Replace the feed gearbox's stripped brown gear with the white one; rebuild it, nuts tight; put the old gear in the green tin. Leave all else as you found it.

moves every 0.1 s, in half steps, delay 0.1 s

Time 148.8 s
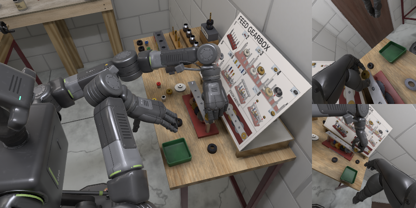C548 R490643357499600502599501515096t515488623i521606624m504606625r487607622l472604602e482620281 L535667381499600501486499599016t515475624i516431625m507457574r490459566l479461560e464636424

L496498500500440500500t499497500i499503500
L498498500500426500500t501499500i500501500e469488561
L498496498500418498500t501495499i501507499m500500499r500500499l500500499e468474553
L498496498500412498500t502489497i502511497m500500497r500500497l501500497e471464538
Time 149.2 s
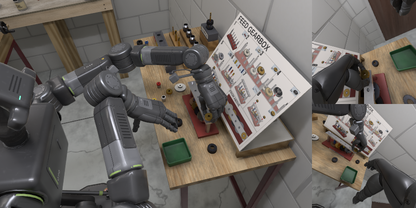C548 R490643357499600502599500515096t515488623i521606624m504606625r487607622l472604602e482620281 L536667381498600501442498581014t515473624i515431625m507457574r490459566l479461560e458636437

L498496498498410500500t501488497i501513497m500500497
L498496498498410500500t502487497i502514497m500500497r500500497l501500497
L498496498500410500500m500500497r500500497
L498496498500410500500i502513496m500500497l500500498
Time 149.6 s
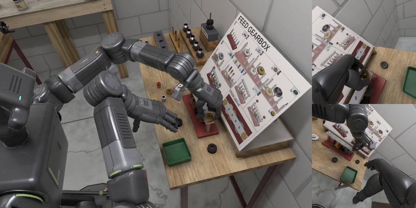C548 R490643357499600502599500515096t515488623i521606624m504606625r487607622l472604602e482620281 L537667381499600500405499530011t515471624i516433625m507457570r491460562l479461556e454628442

L500496498500410500500m500500497r499500497l500500498e514458451
L500496498500410500500t501492498i500509498m500500497l500500498
L500496500500408500500t501490497i500510497m500500497r500499497l500499498
L500498500500410500500t502488497i501511497m500500497l500499498
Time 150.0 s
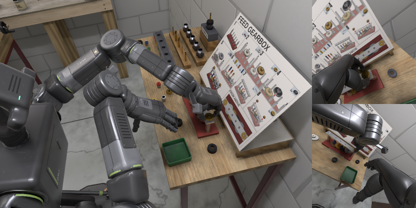C548 R490643357499600502599500515096t515488623i521606624m504606625r487607622l472604602e482620281 L538667381499600499406499465012t515472624i516433625m507457566r490460559l479460554e456620433

L500498500502414500500t502492498i501506498m500499498r500499498l500499498e527492416
L498498500502418500500t502493498i501504499r499499499l500499499e523496416
L498496500500432500500t502491498i500505499m500499499
L498498500500446500500t502489497i501507498r500498499
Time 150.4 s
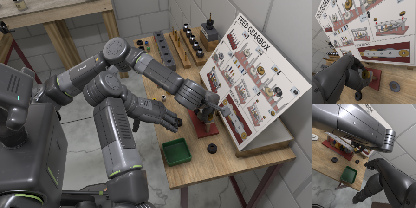C548 R490643356499600502599500515096t515488623i521606624m504606625r487607622l472604602e481620280 L539667383500600499444499417013t515473624i516434625m507456563r490458557l478459552e462618416

L498496500500464500500t502488497i501509498
L498498500500478500500t502487497i501510498
L498498500500490500500t503485496i501512497l500500499
hold
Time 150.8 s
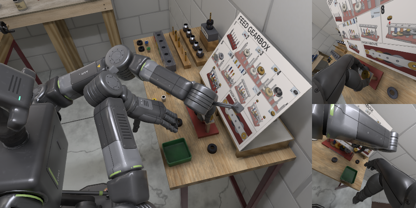C548 R490643356499600502599500515096t515488623i521606624m504606625r487607622l472604602e482620281 L539667383500600499466499406013t515472624i515434625m507455563r490457556l478459551e465620408

Lt502490498i501508498
Lt502494499i501504499
Lt501495499i500503499l500500501
Lt500498500i500501500l500500501
L498498500500502500500t500500499i500501500l500500499
L498498500500508500500t500501500i500499500l500500499
L496498500500518500500t500501500i500498500
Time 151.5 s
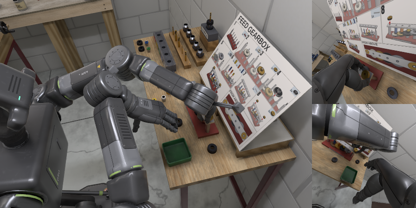C548 R490643356499600502599500515096t515488623i521606624m504606625r487607622l472604602e482620281 L539667383500600499465499406014t515473624i515433625m507455563r490457556l478459551e465620407

L498498500500536500500t500502500i500498500
L498498500500554500500t500503500i500497500e486488553
L498498500500572500500t500503500m500501503r500501502l501500501
L496496502500586500500t500503500i500498500m500501506r500502503l501501503
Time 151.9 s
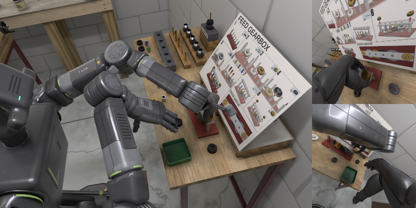C548 R490643356499600502599501515096t515488623i521606624m504606625r487607622l472604602e481620280 L539667382500600499443499418018t514476624i515430625m507455563r490457556l477459550e463619415

L496498502498594500500m500501507r500502507l501502506
L498498500498596500500m500500506r500501504l500501504e472520582
L498498500498598500500t501501500m499500505e474522570
L498498500498598498500r500500502l500500502
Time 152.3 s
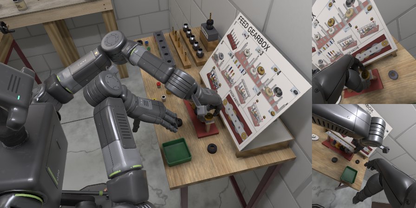C548 R490643357499600502599500515096t515488623i521606624m504606625r487607622l472604602e482620280 L538667381499600499404498472021t514478624i515428625m507457570r490459562l478460555e457620432

L498494498498596498500
L498498500500594500500r500500502
L500498500498592500500r500500502l501500502
L498498500498590500500m500499501r500501502
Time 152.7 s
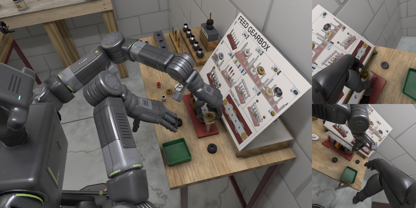C548 R490643357499600502599500515096t515488623i521606624m504606625r487607622l472604602e482620280 L537667380498600501409498541022t515479624i515428625m506457573r490459564l478460557e454628441

L498498498500590500500
L498498498500592500500m500500501l500500501e534522443
L498498496500584500500e536508429
L498496496500570498500e532500423
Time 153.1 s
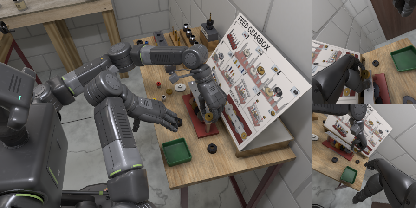C548 R490643357499600502599500515096t515488623i521606624m504606625r487607622l472604602e482620281 L535667381498600501454498589022t515479624i515428625m506456574r490460566l479461559e459636435

L496498498500550498500e525498434
L496498498500534500500e518494446
L496500498500518500500e511498465
hold
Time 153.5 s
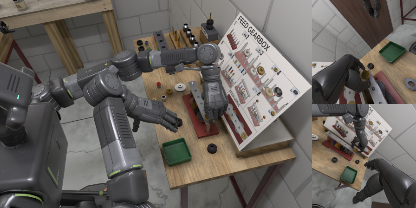C548 R490643356499600502599500515096t515488623i521606624m504606625r487607622l472604602e482620280 L534667381499600500492500600022t515479624i515428625m506457574r490460566l479461560e465636423

hold
hold
hold
hold
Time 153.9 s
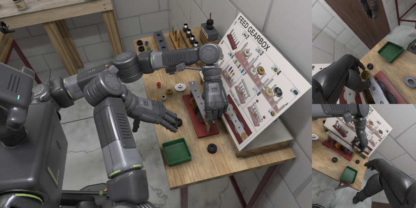C548 R490643357499600502599501515096t515488623i521606624m504606625r487607622l472604602e481620280 L535667381499600500495500600022t515479624i515428625m506457574r490460566l479461560e465636421

hold
L498498500502498500500t500497500i500504500
Lt500496500i500505500
L498498500500492500500t500496500i500505500
L498498498500484500500t500497500i500505500
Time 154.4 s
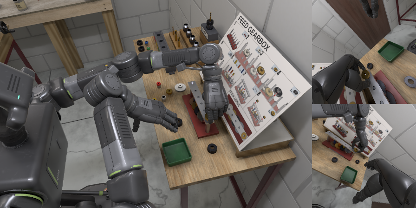C548 R490643357499600502599500515096t515488623i521606624m504606625r487607622l472604602e481620280 L535667381499600501493499600017t515476624i515431626m506457574r490460566l479461560e465635421

L496498500500470500500t500497500i500505500
L496496500500456500500t500497501i500501500
L498496500500440500500t500498500i500504499
L498498500500426498500t501493498i501510497m500500498r500500498l500500498e467486565
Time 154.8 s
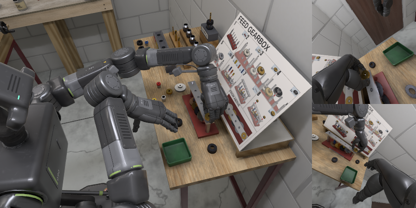C548 R490643357499600502599500515096t515488623i521606624m504606625r487607622l472604602e481620280 L535667381498600501468498595014t515474625i515433626m506457574r490460566l479461560e462637430

L498498500500416498500t502488496i502516495m500500497r500500497e464474557
L498498500498412500500t502487496m500500497r500500497l501500497e471466538
L498498500500410500500m500500497r500500497e478458520
L496498500500410500500m500500497r500500497l501499498e488454501
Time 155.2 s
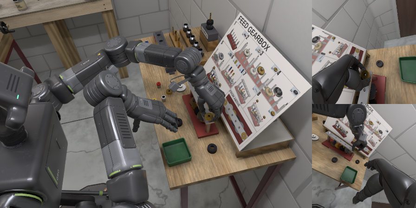C548 R490643357499600502599501515096t515488623i521606624m504606625r487607622l472604602e481620280 L536667380498600500419499559012t515473624i515434625m506457571r490460563l479461557e455632441

L498496500500410500500m500500497r500500497l500500498
L498498500500410500500m500500497r500500497l500500498
L498498500502410500500
Re500500500 L498496500502410500500t501489497m500500497r500499497l500499498e521466436
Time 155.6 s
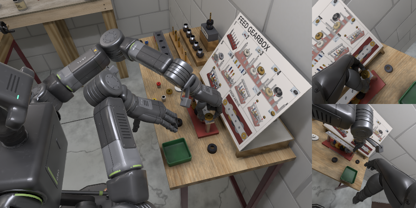C548 R490643357499600502599500515096t515488623i521606624m504606625r487607622l472604602e481620280 L538667381499600498400499497012t516472624i515434625m506457567r490460559l479460554e454623438

L498496500502410500500e524472426
L498496498502410500500m500500497l500499498e528484418
L498496498500414500500e527492416
L496496498500420500500t501488497m500499498r499499499l500499499
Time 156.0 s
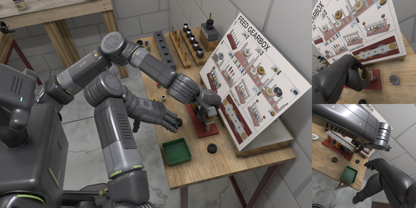C548 R490643356499600502599501515096t515488623i521606624m504606625r487607622l472604602e482621281 L539667382500600499418499443012t516473624i516435625m506457564r490459557l479459552e459617424

L496496498502434500500
L496498498502448502500
L496496498500462500500t501487497m500499500r500498499
L496496498500478500500
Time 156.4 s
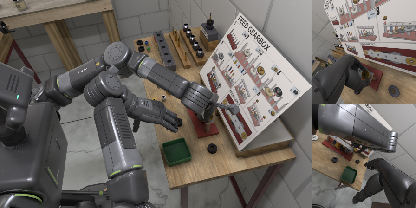C548 R490643356499600502599501515096t515488623i521606624m504606625r487607622l472604602e481620280 L539667383500600499459499409013t515473624i515435625m506456563r490458556l478458551e464618410

L498494500500490500500
hold
L498494498
hold
hold
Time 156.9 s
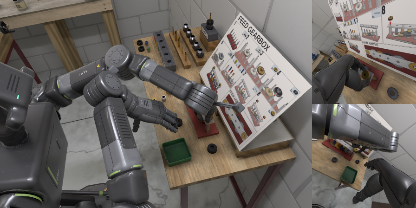C548 R490643357499600502599500515096t515488623i521606624m504606625r487607622l472604602e481620280 L539667383500600499466499406013t515473624i515435625m506455563r490457556l478458551e464619407

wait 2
Lt501494499i501507499
L496494498500502500500t500501500i500501500
L496494498500510500500i500499500
L498496500500518500500t500502500i500499499
L498498500500534500500t500502500i500499499
Re502502500 L498500500500552500500t500503500i500498500e486488553
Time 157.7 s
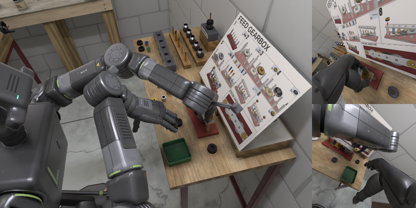C548 R490643356499600502599500515096t515488623i521606624m504606625r487607622l472604602e481620280 L539666383500600499461499408016t515474624i515432626m506455563r490457556l478458551e464618409

L498498502500572500500t500503500i500497500e480490572
L498498502498586500500m500500501r500501501l500500501e475498584
L496498500498596500500i500498500m500501505r500502504l501502503e473508588
L496498500500598500500t500501500m500502507l500501503e474520582
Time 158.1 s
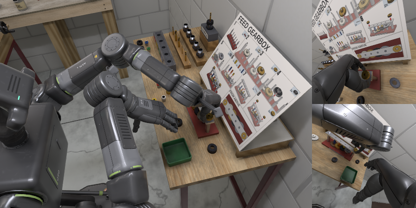C548 R490643356499600502599500515096t515488623i521606624m504606625r487607622l472604602e481620280 L539667382499600499420499439021t515477624i515429625m506455563r490457556l478458551e459617423

L496496500500598500500m500502508r500501506l500502505e476530574
L498500500498598500500m500500506l500501503e483542562
L500500500498594500500m500500502r500500502l500500503e490546545
L500498500498590500500m500499502r500500502l501500502e498546526
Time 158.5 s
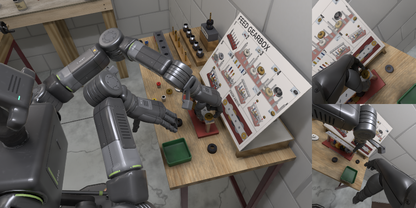C548 R490643357499600502599501515096t515488623i521606624m504606625r487607622l472604602e482620280 L537667380498600500400498508021t515478624i515428625m506457572r490459562l478461557e454622438

L498498498498588500500r500501503e507546509
L498500498498590500500r500500502l500500501e517548491
L500500498498592500500m500500501r500500502l500500501e528544470
L498498498500592498500e534530447
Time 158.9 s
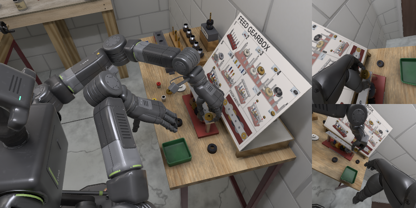C548 R490643357499600502599501515096t515488623i521606624m504606625r487607622l472604602e482620280 L536667380498600500426498567021t515478624i515428625m506456574r490460565l479461559e455632441

L496500498500584498500e537520433
L496496498500570500500e534506423
L496502498500554500500e528502430
L498498498500536500500
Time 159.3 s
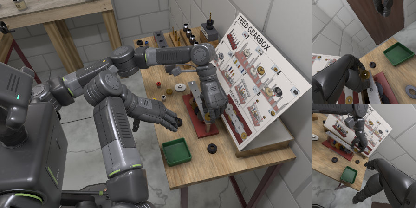C548 R490643357499600502599500515096t515488623i521606624m504606625r487607622l472604602e481620280 L535667381499600500472500596021t515478624i515428625m506457574r490460566l479461559e462636429

L498496500502518500500
hold
hold
hold
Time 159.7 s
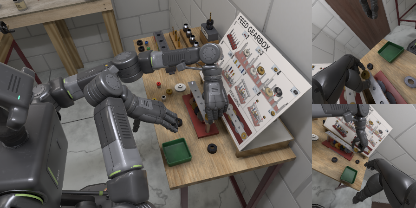C548 R490643356499600502599501515096t515488623i521606624m504606625r487607622l472604602e481620280 L535667381499600501495499600021t515478624i515428625m506457574r490460566l479461559e465635421

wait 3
Lt500498500i500503500
L498498498500498500500t500496500i500504500
L498498498500492500500i500504500
L496498500500484500500t500497500i500504500
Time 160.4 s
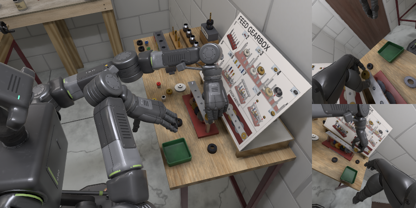C548 R490643357499600502599500515096t515488623i521606624m504606625r487607622l472604602e481620280 L535667381499600501494499600018t515476624i515430625m506457574r490460566l479461559e465635421

L496498500500470498500t500497500i500504500
L498498500500456498500t500497500i500505500
L498498500500440500500t501499500i500502500
L498498500500426500500t501494499i500507498m500500499r500500498l500500499e467484563
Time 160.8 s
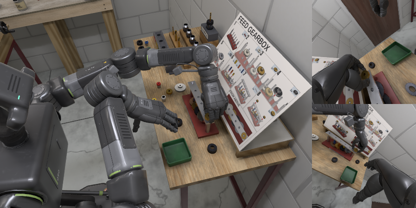C548 R490643357499600502599501515096t515488623i521606624m504606625r487607622l472604602e481620280 L535667381499600501478499598014t514474624i515433626m506457574r490460566l479461559e462636430

L498498500500416500500t502489497i502512496m500500497r500500497l500500497
L498498500500412500500t502487497i502514496r500500497l501500497
L498496500500410498500t502487497i502515496m500500497r500500497
L498496500500410498500m500500497r500500497l501499498e486448499
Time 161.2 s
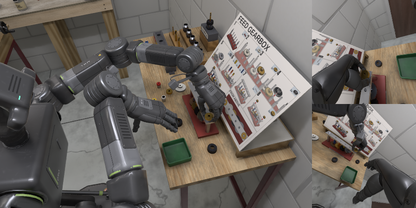C548 R490643357499600502599501515096t515488623i521606624m504606625r487607622l472604602e481620280 L536667380498600501424498565012t515472624i516434625m506456572r490460563l479460557e455631441

L498498500500410500500m500500497r500500497l500500498
L498498498500410500500m500500497r500500497l500500498
L498498498500410500500t501488497m500500497r500500497l500500498
L498498500500410500500e519468438
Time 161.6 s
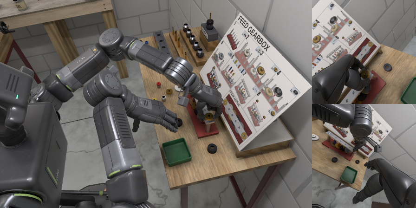C548 R490643357499600502599500515096t515488623i521606624m504606625r487607622l472604602e481620280 L538667381499600499400499505012t515472624i516434625m506456568r490460560l479460554e454621438

L498498500500410500500m500500497r500499498l500499498e522472428
L498498500500410500500e526482420
L498496500500414500500
L496498500502420500500m500499498r499499499l500499499
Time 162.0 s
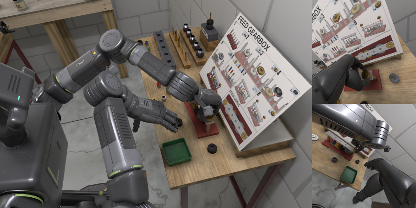C548 R490643356499600502599500515096t515488623i521606624m504606625r487607622l472604602e481619280 L539667382500600498418499443012t515473624i516435625m506456564r490459557l479459552e458615424

L496498498502432500500
L498498498500446500500
L496498500500464500500r500498499
L496496500500478500500
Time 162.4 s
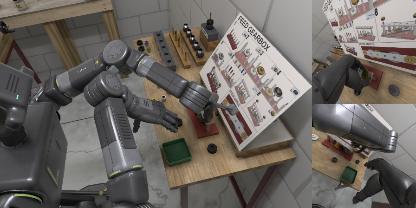C548 R490643356499600502599501515096t515488623i521606624m504606625r487607622l472604602e481619280 L539667383500600499457499410013t515473624i516435625m506455563r490458556l478458551e463617410

hold
L498494500
L498492500500500500500
hold
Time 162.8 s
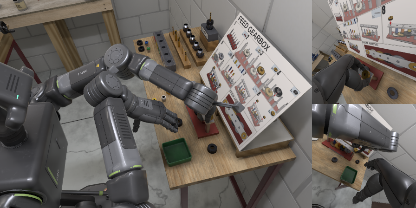C548 R490643356499600502599501515096t515488623i521606624m504606625r487607622l472604602e481619280 L539667383500600499466499406013t515473624i516435625m506455563r490457556l478458551e464618407

hold
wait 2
L496498500
hold
hold
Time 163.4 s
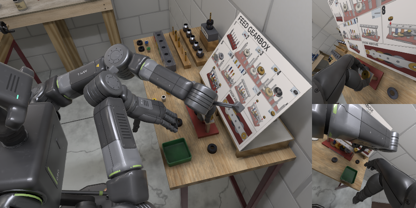C548 R490643356499600502599500515096t515488623i521606624m504606625r487607622l472604602e481619280 L539667383500600499466499406013t515473624i516435625m506455563r490457556l478458551e464618407

L498496500
L498498500
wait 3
L498496500t501490498i501510498
L498494498500502500500t500497499i500503499
L498494498500510500500t500501500i500499500
L496494500500518500500t500501500i500499500
L496496502500534500500t500502500i500499500
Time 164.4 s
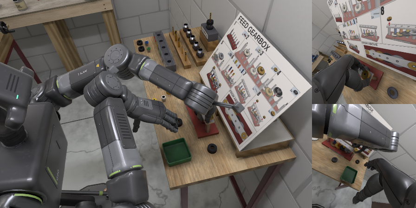C548 R490643356499600502599501515096t515488623i521606624m504606625r487607622l472604602e481619280 L539667383500600499465499406014t515473624i515433626m506455563r490457556l478458551e464618407

L498498500500554500500t500503500i500498500
L498498500500572500500t500505500i500496500m500501502r500501502l500501501e480492572
L498498500500586500500t500503500m500501506r500502503l500502504e474498582
L498498500498594500500r500502507l500501503e473510588
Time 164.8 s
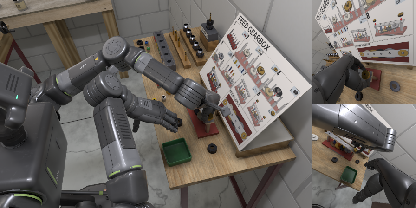C548 R490643356499600502599501515096t515488623i521606624m504606625r487607622l472604602e481619280 L539666382499600499432499427019t515477624i515430626m506456563r490457556l478458551e461617418

L498502500498598500500m500500506r500500504l501501505e473522584
L498496500498598498500m500500506r500500503e474526574
L496502500498598500500r500500502l500500503e481540562
L498498500498596500500r500500502l500500502
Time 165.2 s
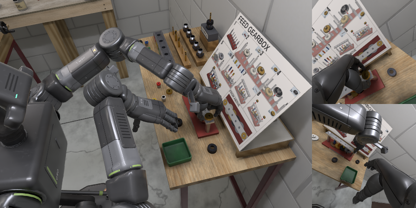C548 R490643357499600502599500515096t515488623i521606624m504606625r487607622l472604602e481619280 L538666381499600500402499480021t515478624i515428626m506457570r490458562l479460556e455620435

L498500500498592500500m500500501r500500502
L500498498498590500500
L500500498500590498500r500501501l500500501
L498500498500590498500r500501501
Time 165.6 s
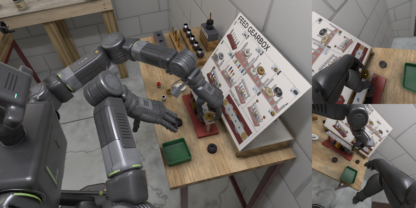C548 R490643357499600502599501515096t515488623i521606624m504606625r487607622l472604602e481619280 L537667381498600500412498547021t515479624i515428626m507457574r490459564l478460559e454629441

L498498500500592500500
L498498498500584500500
L498500496500572500500
L498498496500554500500
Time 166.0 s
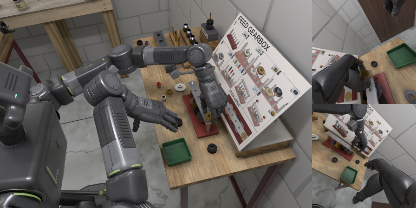C548 R490643357499600502599500515096t515488623i521606624m504606625r487607622l472604602e481619280 L535667381499600501466499594021t515479624i515428626m507457574r490460566l478460559e461636432

L496498498500534500500
L496496498500518500500
L496498500
hold
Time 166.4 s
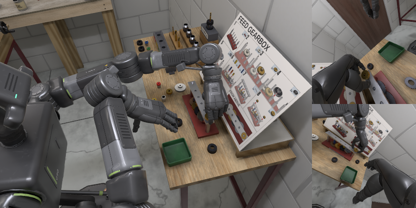C548 R490643356499600502599500515096t515488623i521606624m504606625r487607622l472604602e481619280 L535667381499600500493500600021t515479624i515428626m507457574r490460566l478460559e465635420

hold
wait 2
Li500502500
Lt500495500i500506500
L498498500502498498500i500507500
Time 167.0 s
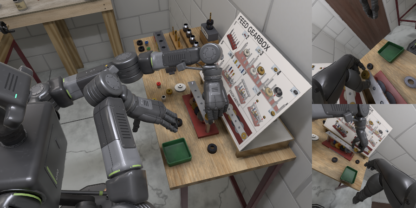C548 R490643357499600502599500515096t515488623i521606624m504606625r487607622l472604602e481619280 L535667381499600500494499600021t515479624i515428626m507457574r490460566l478460559e465635420

L496498500502492498500t500495500i500507499
L496498500500484500500t500496500i500502499e492498527
L496498500500470500500t501500500i500503499
L498498500500456500500t501495499i501508498
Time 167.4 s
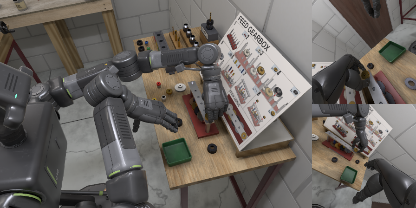C548 R490643356499600502599501515096t515488623i521606624m504606625r487607622l472604602e481619280 L535667381499600501488499599014t515474624i515433626m507457574r490460566l478460559e464635424

L498498500500440500500t502489497i502514497m500500497r500500497l501500498
L498498500500426500500t502486496i502516495
L498496500500416498500i502516496m500500497r500500497l501500497e466474557
L498496500498412498500m500500497r500500497e469460541
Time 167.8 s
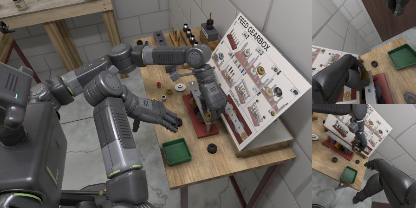C548 R490643357499600502599500515096t515488623i521606624m504606625r487607622l472604602e481619280 L535667380498600501455498589012t515473624i516434626m507457572r490460564l479460558e458635436

L496496500498410498500m500500497l500500498e480454520
L498496500500410500500m500500497r500500497l500500498e488452499
L498500498500410500500e498454480
L498496498502410500500t500488497i502516495m500500497r500499497l500499498e507454463
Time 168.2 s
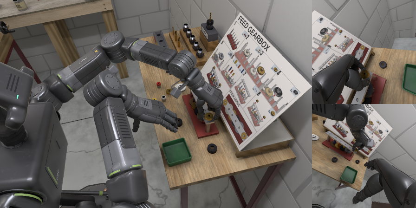C548 R490643357499600502599501515096t515488623i521606624m504606625r487607622l472604602e481620280 L537667380498600499407499538012t516472624i515434626m507456568r490460560l479460555e453626441

L498496498502410500500e516462449
L498498498502410500500m500500497r500499498l500499498e521470436
L498496500502410500500e524474426
L498498498502410500500e528486418
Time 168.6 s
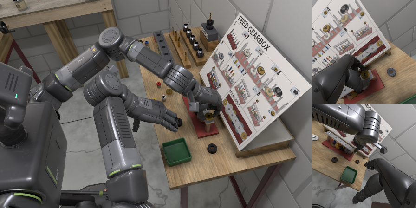C548 R490643357499600502599500515096t515488623i521606624m504606625r487607622l472604602e481619280 L538667381499600499402499481012t516473624i515435626m507456565r490459558l479459553e455617432

L498496498500412500500m500499499r499499499l500499499e527492414
L498498498500420500500
L498498498500434502500
L498500500502446502500
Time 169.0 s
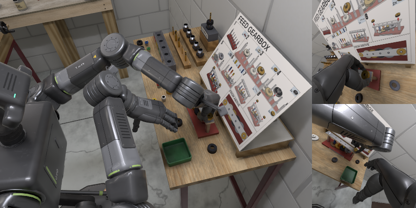C548 R490643357499600502599500515096t515488623i521606624m504606625r487607622l472604602e481619280 L539667382501600498439499421013t515473624i515435626m507456563r490458556l478458551e461615416

L498498498502464500500
L496496498500478500500
L496494500500490500500
hold
